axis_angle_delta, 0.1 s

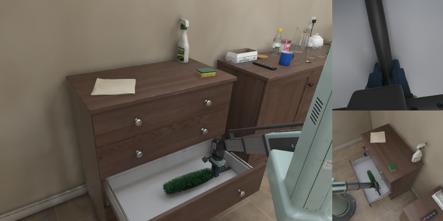R 562 364 345, 0 -1 -100, -71 -70 1, 19. Camera -583 432 1355, 86 19 -47, 23 -97 3

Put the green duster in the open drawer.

position: 0.0 0.0 0.0; rotation: 0.50 0.86 -0.02 0.1; gripper: 5.0
